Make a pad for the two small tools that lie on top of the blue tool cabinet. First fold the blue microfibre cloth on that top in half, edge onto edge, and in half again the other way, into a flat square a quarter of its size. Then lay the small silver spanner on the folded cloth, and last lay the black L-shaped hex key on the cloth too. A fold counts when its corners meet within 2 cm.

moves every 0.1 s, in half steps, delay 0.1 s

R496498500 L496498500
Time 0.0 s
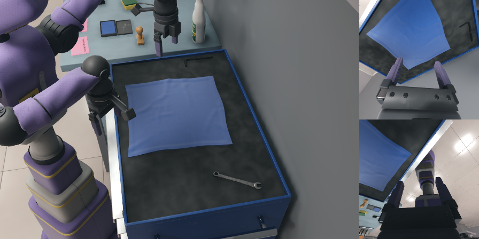C548 R449684412500600500442500418068e406644377 L488671475500600500558500582068e447627514

hold
Re502504504 Le503502494
R496498498e502508504 Le501508492
Re502512504 L494496499e501512490
Re503514506 Le501514490
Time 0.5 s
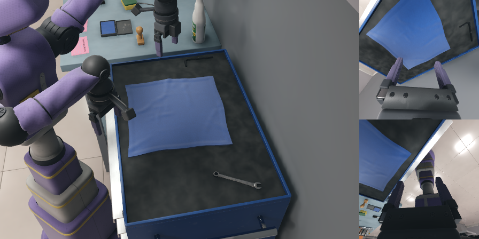C548 R449684412500600500442500418068e406644377 L488671475500600500557500582068e446628513

Re505516508 Le501518488
Re505518508 L496498500e501522486
R496498500e505520510 Le501522484
Re505522510 Le500522482
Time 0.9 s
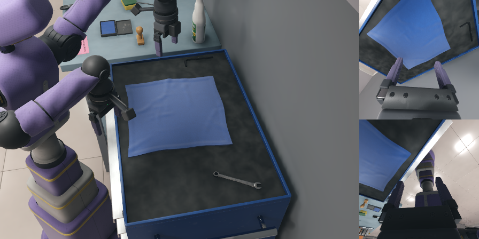C548 R449684412500600500442500418068e406649378 L488670475500600500558500582068e446634511

Re505522510 L496498500e500524482
Re505522510 Le502526482
Re505522512 Le502524482
Re505520512 Le502524480
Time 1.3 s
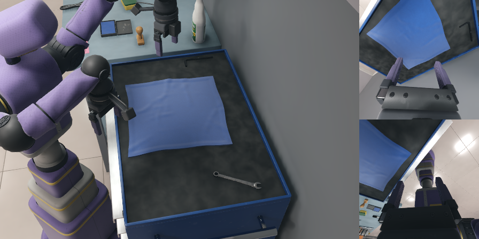C548 R449683412500600500442500418068e406653380 L488670475500600500558501582068e445639509

Re505522512 Le502524478
Re505520512 Le502522480
R496500500e503516510 L496500498e504518482
Re503514508 Le505516484
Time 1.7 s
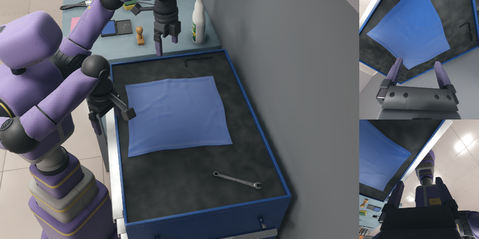C548 R449683412500600500442500418068e407657382 L488670475500600500558501582068e445644505

R496502498 L496502500
Re504508504 Le503506492
hold
hold
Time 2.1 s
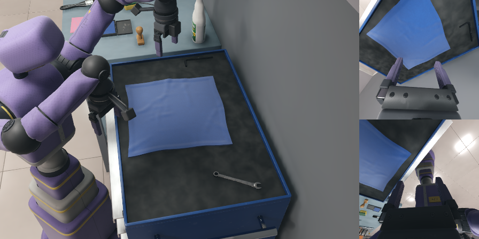C548 R449684412500600500442500418068e407658382 L488670475500600500558500582068e445645505

R496500500
hold
hold
R502510502500512500480e503498506 L479514508496516498490
R509520505500524500500e501494508 L459530516492534497500e485528554
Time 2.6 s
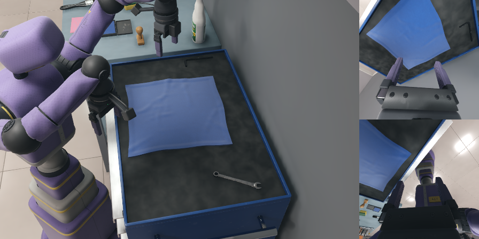C548 R450684412500600500441500419068e407658382 L488671476500600499559501581068e445645504

R513528509500532498500e501492512 L448538523489548495500e474534565
R515532509500536498500e505498512 L440544526488554495500e468540565
R517534507500538498500 L438548524488558497500e465546561
R516534505500538500500 L440550522490558497500e467550555
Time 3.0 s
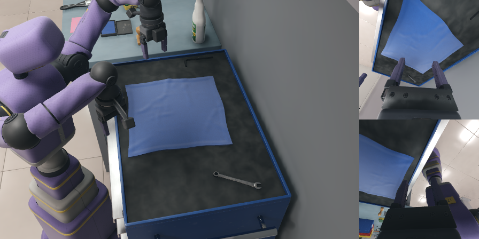C548 R453691414500600500423500436048e407657384 L477680481502600490584504554058e439653519

R516538505502538500500 L440552522490558497500e460548550
R515540507500538498500 L438556524488558497500e452546545
R515542509500538498500 L436562526488558497500e443546539
R515546509500536498500 L438566526488558497500e439542532
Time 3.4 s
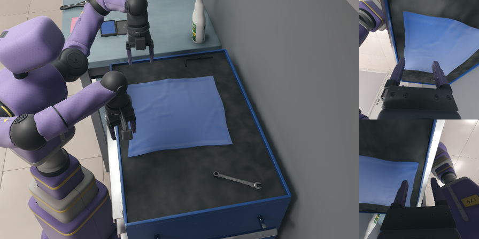C548 R458701416500600500406500465048e411660386 L463694486498598479600503508058e425666533

R515552507500534498500 L442574523490554497500
R512554505500530498500 L448578521492546497500
R508548503500520498500 L463570515494532499500e459534514
R502538502502512500500 L479554508498518498500e482522506
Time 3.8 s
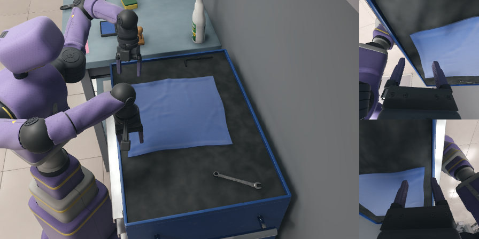C548 R462711417500600500401500485048e413664387 L453709490493596474597500476058e414673537

R500522500 L488530503e498510500
hold
L496498500500500500500
R496498500
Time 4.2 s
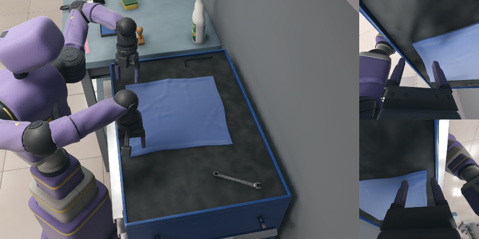C548 R462715417500600500401500488048e414667387 L452715491492596474596500470058e410676537

hold
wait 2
R494498499
R492498499 L496498500
hold
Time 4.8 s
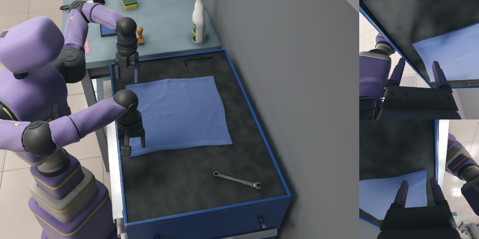C548 R462715417500600500401500488048e414667387 L452715491492596474596500470058e410676537

L496498498
hold
hold
R496522500 L494522503
R494546503 L494542503
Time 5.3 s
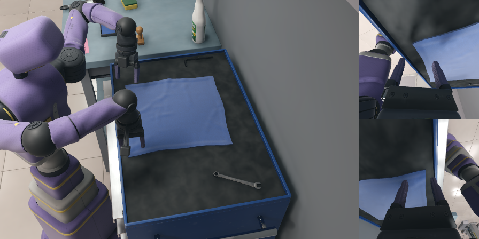C548 R462715417500600500401500488048e414667387 L451715491492596474596500470058e410676537

R494546501 L496542502
R496536500 L496534502
R496528500500500498500 L496526500
R496522500 L496520500
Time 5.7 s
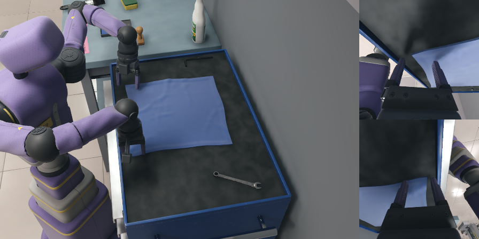C548 R462724417500600500401500488048e415671386 L451724492492596473595500470058e409677538

R496512498 L496510500
hold
hold
R496506498498500504494 L498506496502500504494
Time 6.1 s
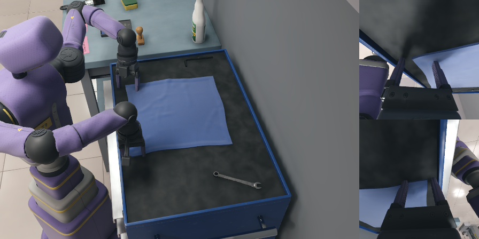C548 R461726417502600501401502488048e415672385 L451726492494596473596498470058e409677538

R494504499 L497504492
R494504499 L497504490
R492504499498500502494 L495504488500500504494
L495504488
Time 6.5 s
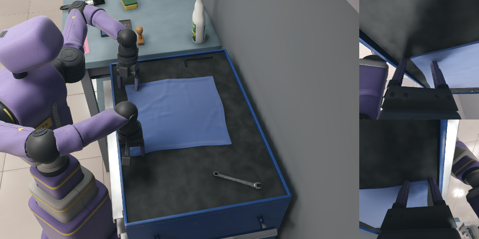C548 R462726418501600500401501488042e415672385 L451726491493596474596499471052e410677538

R492504497500500502494 L495504490500500502494
hold
R494504499498500502494 L496504496500500502494
hold
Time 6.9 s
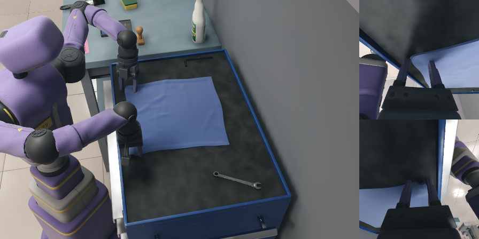C548 R461726417501600501401501488031e415672385 L451726489493596474596499471040e411677538

R494504499500500502494 L494504499500500502494
hold
R494504499498500502494 L494504499500502502494
hold
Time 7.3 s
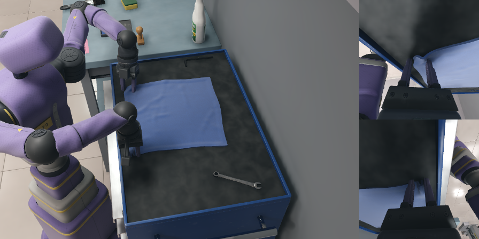C548 R461726417501600501401501488015e415672385 L451726489493596474596499471023e411677538

R494504499500500502495 L496504500500500502494
hold
R496504500500500500497 L496504500500500502494
R496504500498500500500
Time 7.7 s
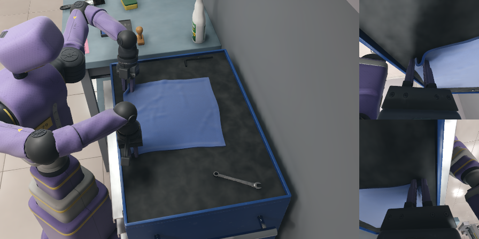C548 R461726417501600501401501488005e415672385 L451726489493596473596499471012e411677538

R496504500498500500497 L494504501500500502496
hold
L496504500502500502497
hold
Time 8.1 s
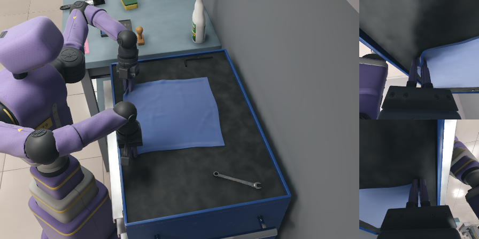C548 R461726417501600500401501488004e415672385 L451726489493596473596499471007e411677538

hold
R496504498500500502504
R496502498 L496502498
R492482499 L492482499
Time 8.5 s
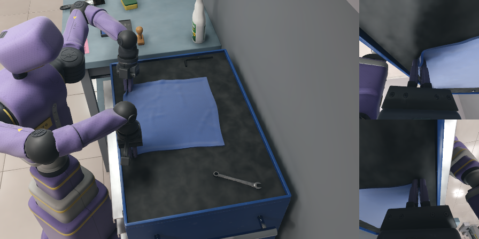C548 R461726417501600500401501488004e415672385 L451726489492596474596499471004e412676538

R488456499 L488456499502496500500
R482436498 L482438498504492500500
R476428496 L478430496508488499500
R474428496 L473430494510484501500
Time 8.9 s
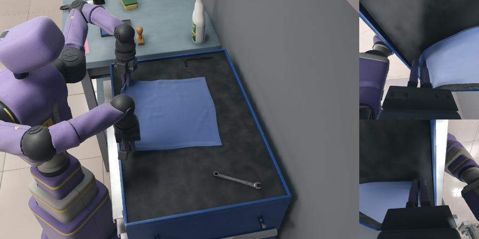C548 R459718417500600500401500488004e413668384 L450718489494597475596500474004e410675537

R471430495 L471430495512480501500
R469434495 L469434495514476501500e512478495
R470440497 L467438495516474501500e511470491
R470444497e480470500 L468444497518474500500
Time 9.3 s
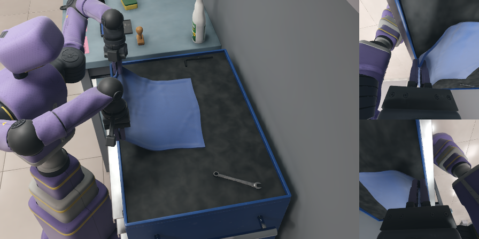C548 R454702416501600500401501488004e408660383 L444703488498599484599501488004e410671536

R469450495e480470500 L470450497518474500500
R472458497 L471458495514478499500
R476468498 L476466496512482499500
R486482499 L486480499508488501500
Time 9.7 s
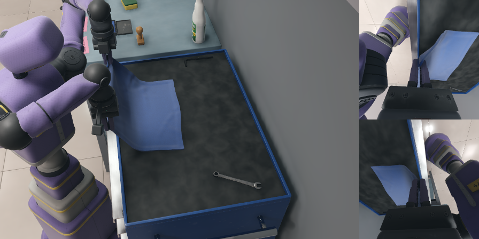C548 R448691416500600500401501488004e404654382 L438692487500600497600500507004e409662533

R494494499 L494492499
L496498500500498500500
hold
hold
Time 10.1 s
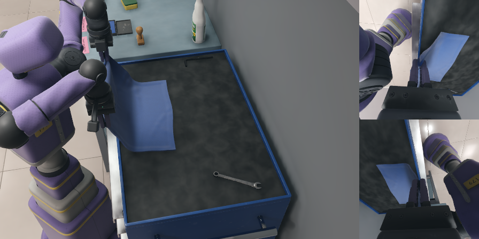C548 R446689416500600500401500488004e403653382 L437689487500600500599500512004e407659532

hold
hold
hold
R516516503 L520516502500496500500
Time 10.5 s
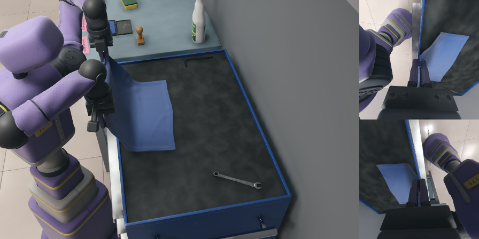C548 R446689416500600500401500488004e403653382 L437689487500600500599500512004e407659532

R537534505500500498500 L543532506500492500500
R549542508499500494500 L559542509500486498500
R553544507499500490500 L563546508500480498500
R553546505501502488500 L561546509502472498500
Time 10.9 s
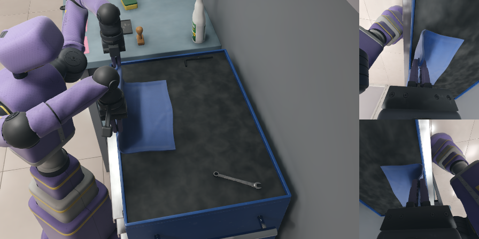C548 R455697417502600500401502488004e407656385 L447697488499600500598501520004e413660532

R553546505501502488500 L561544509502468498500
R551546505501500488500 L563546508500470498500
R553548507501500488500 L563548510500472498500
R553550507 L561550511502478496500
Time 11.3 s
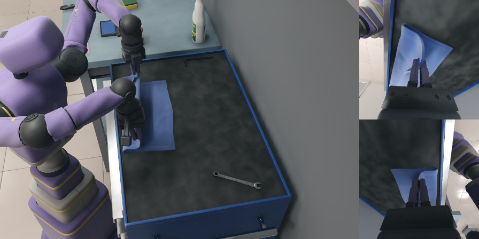C548 R469709419511599501401511489004e415665390 L464709490499600500590501543004e424661531

R549550506499502494500 L557552509502484496500
R539546505499500494500 L545548506500490498500
R526540502 L533540505
R514532501500500496500 L520532504502498498500
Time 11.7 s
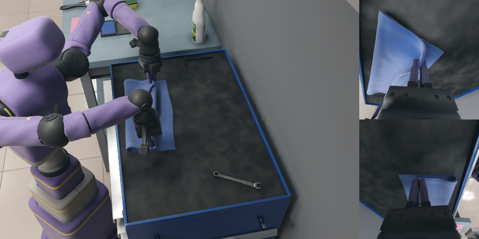C548 R478718420513599501401513489004e419671397 L474719492499600500587501549004e431664530

R506524499 L510524501
R500512500 L502512502
hold
R494500499 L498500500
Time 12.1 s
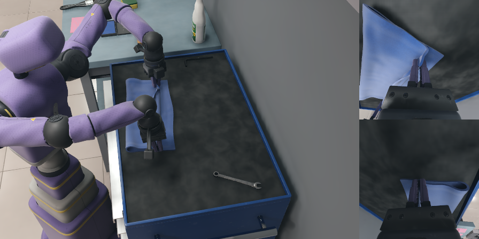C548 R480722420514599501402514490004e421675399 L476723492500600500587500550004e434666529

hold
R496500498500500500540 L496500500500500500540
R496496500 L496498500500500500540
R494492501 L496496500500498500540
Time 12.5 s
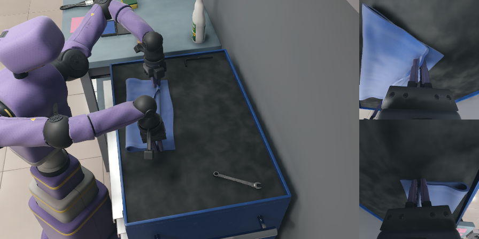C548 R480723420514599501401514490014e421675399 L476723492500600500587500550012e434666529

R494492499 L496496500500498500538
R498494498500500498500 L500496502
R510492501501502488500 L515496511
R524490502502502478500 L532494519
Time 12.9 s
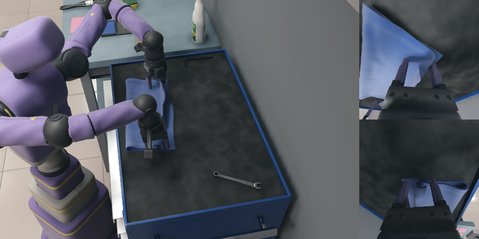C548 R482721420517598501402517490044e420674399 L478722493500600500586500550057e435667529

R526490502503502472500 L538492523
R522488502503500470500 L536484523
R520480502502500476500 L520456516
R518468498501498484500 L499432508502504498500
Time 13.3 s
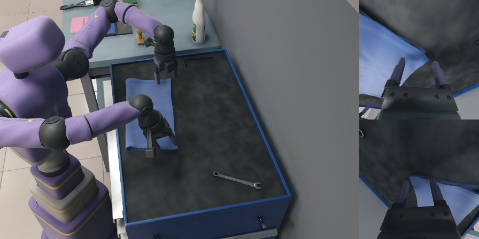C548 R488718421537593502407537491044e419673396 L486718498499600500586501550057e438669528

R499456486498482496500 L478442502500526498500
R475450472493464507500 L464466497500548496500
R462458459489452513500 L466484497500558496500
R458470456487446515500 L474492498498560498500
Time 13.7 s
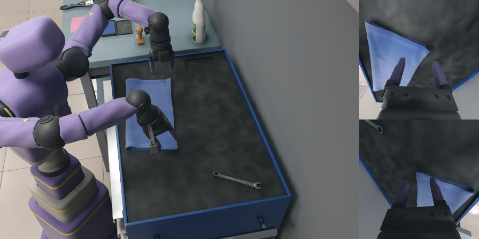C548 R486709415533594506411534468044e417669392 L480709498502600499598498522057e433666530

R457478452488444517500 L480498498498562498500
R455482446486442519500 L480500498500562498500
R450486436486442519500 L482500500500560496500
R447488426488444517500 L482500500500560496500
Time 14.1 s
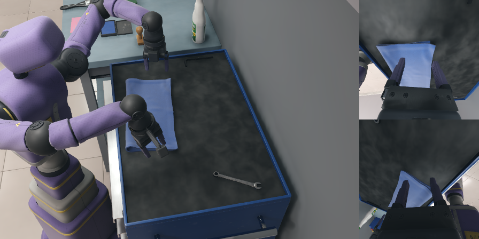C548 R478705405520598508427520434044e415668388 L477709497503600497598497481057e430667531

R444492417487452515500 L482500500500562498500
R446496411489460513500 L482500500500562498500
R450500410491470511500 L482502500498560498500
R454504412493480509500 L482502500498560498500
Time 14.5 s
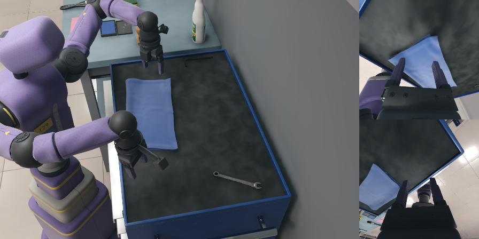C548 R468703387508600505453508412044e409667379 L474709497503600495579495439057e427668533

R463506429496490504500 L482504498500562496500
R473506450498496502500 L482506498500562496500
R484504473 L480510500498562498500
L478512500498560498500
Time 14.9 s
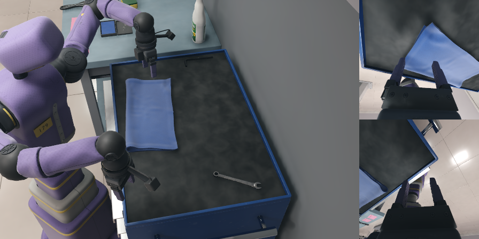C548 R461704373505600503459505409044e404668372 L471711497502600493542493410057e425669534

L478518500500548498500
L478524498500536498500
L484516497500520498500
hold
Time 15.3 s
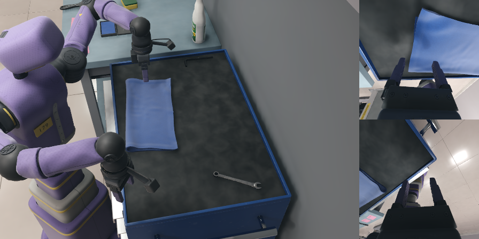C548 R461704373505600503459504409044e403668371 L466716497501600491510491401057e421671535

hold
hold
R503500528500490498500
R507500558498478496500
R513500579495472494500
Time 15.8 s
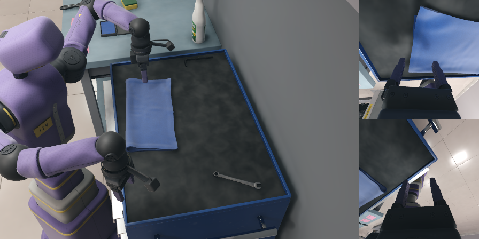C548 R462704375505600503462504408044e404668372 L466716496501600492509491401057e421671535

R516500593495468492500e523490532
R517504597497466492500
R517506597497468494500
R517510597497472494500
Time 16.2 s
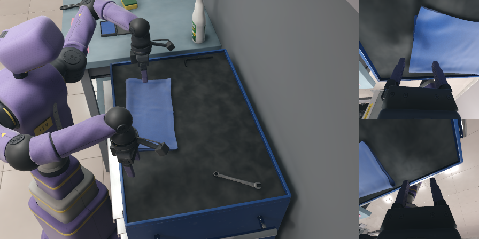C548 R466705395509600501484502401044e408666378 L466716497501600492509491401057e421671535

R517514597497474494500
R517520595499478494500
R514528593500482496500
R514542585
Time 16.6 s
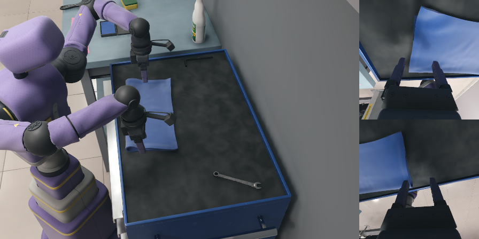C548 R471708416513599500504500400044e415668389 L466716497501600492509492401057e421671535

R511554573500496498500
R506554548
R500548522502500498500
R497536506
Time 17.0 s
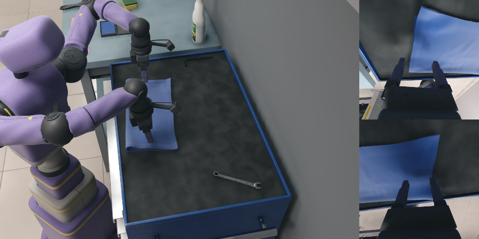C548 R474719432514599500509499400044e420673400 L466716497501600492509491401057e421671535

R496524500
R496512498
hold
hold
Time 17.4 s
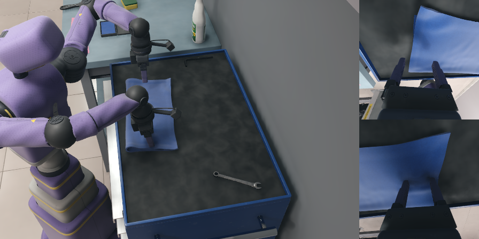C548 R474725432514599501509500400044e421676400 L466716497501600492509491401057e421671535

hold
R490502499
R484502497
R482502498
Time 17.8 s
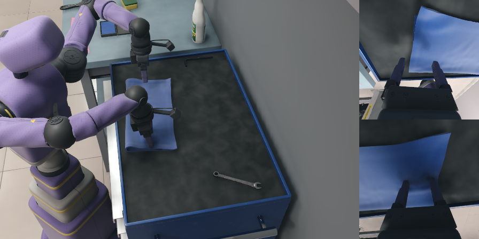C548 R473725432514599501509500400044e421676398 L466716497501600491509491401057e421671535

R484502497
R488502497 L496498500
hold
hold
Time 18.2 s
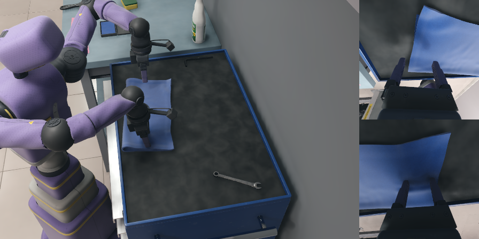C548 R471725432515599501509500400044e420675397 L466716497501600491509491401057e421671535

hold
R490476499500500502500 L482498482503502510500
R482452498499502506500 L467500463508504517500
R461456495499504512500 L460508457508504519500
R442474497500504518500 L458516460508504519500
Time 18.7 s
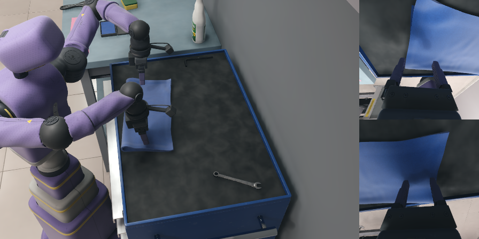C548 R469719432511599501508500400044e419672396 L462716492493600495508496400057e427671534

R446506499500504518500 L465524469505504516500
R462530499499502512500 L478528482503502510500
R476534500 L485526493
R484526499 L488520497
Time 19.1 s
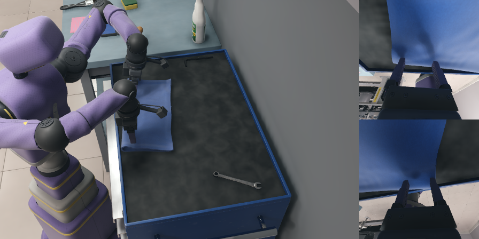C548 R460720432501600500506500400044e418672393 L457721486483599499506500400057e432673532

R484512497 L486510499
R484502497 L486500499
R484498497e498492498 L486498497
R486500499 L486498499
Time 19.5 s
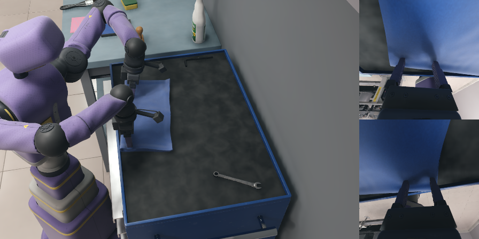C548 R457724432501600500506500400044e417673391 L454724486483599499506500400057e430672533

R490500499
hold
L496500498
R496498500
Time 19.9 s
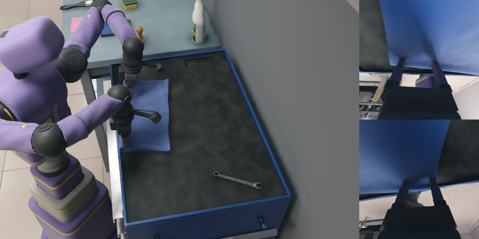C548 R456724432501600500506500400044e417672390 L453724486483599499506500400057e430672533

R496498500
R504500500 L500500500
R510502501 L502502500
R514502501 L504502502
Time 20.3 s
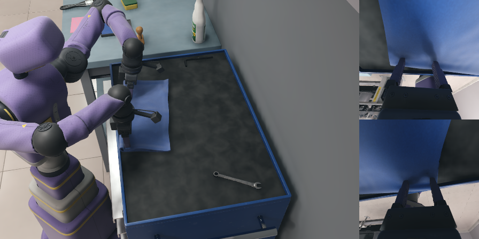C548 R457724432501600500506500400044e418673391 L453724486483599499506500400057e430672533

R514502501 L504500502
R510498501
R506494499 L500494500
R502482496500502500500 L500480502500500498500
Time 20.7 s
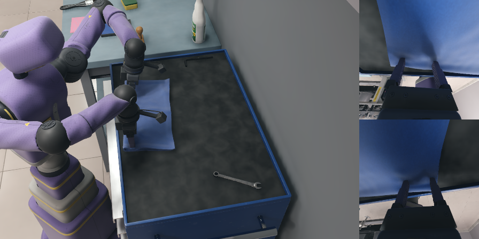C548 R460724432500600500506500400044e419673393 L454724486483598499506500400057e431672533

R499466490500504500500 L505466508498500496500
R497450470500512500500 L524456524495498488500
R495440448500520500500 L542454540492496479500
R497446428500524500500 L544476546492496477500
